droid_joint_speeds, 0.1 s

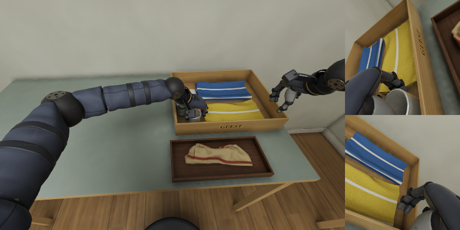R joints 81 80 -76 114 66 -67 45, 518 -387 194, 0 1 -100, 99 -12 0, 40, tips 15 20 124, 24 74 125, 7 75 125, -10 40 66, -21 39 59. L joints 78 13 -91 82 71 -48 5, 557 -100 75, 8 3 -100, -40 92 0, 52, tips 15 -13 124, 24 -78 125, 7 -82 125, -10 -43 56, -22 -41 51. Torso joints 708. Base. Head 0 49. Camera 129 0 577, 66 0 -75, 0 -100 0

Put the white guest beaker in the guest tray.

[0.00, 0.00, 0.00, 0.00, 0.00, 0.00, 0.00, 0.58, 0.000, 0.000, 0.000, 0.000, 0.000, 0.000, 0.000, 0.000, 0.000, 0.000, 0.000, 0.000, 0.000, 0.000, 0.000, 0.00, 0.00, 0.00, 0.00, 0.00, 0.00, 0.00, 0.43, 0.000, 0.061, 0.001, 0.003, -0.042, 0.000, 0.000, -0.053, 0.003, 0.000, 0.000, 0.000, 0.000, 0.000, 0.000, 0.000, 0.000, 0.000, 0.00, 0.00, 0.00]
